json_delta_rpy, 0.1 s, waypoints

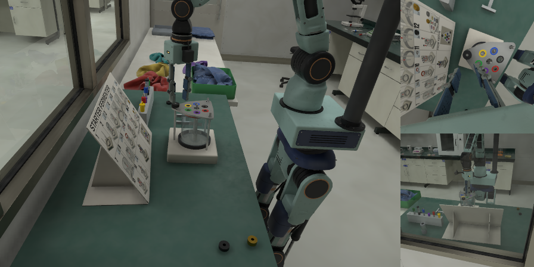R 459 -14 242, 0 0 -100, -83 -56 0, 41. Base. Camera 451 933 642, -7 -86 -50, -100 4 8

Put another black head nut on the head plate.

{"arm": {"position": {"x": -7.0, "y": 22.4, "z": -5.3}, "rotation": {"roll": 0.1, "pitch": 0.1, "yaw": 5.6}, "grip": 0.34}, "base": {"forward": -0.4, "left": -0.1, "turn_left": 0.0}}
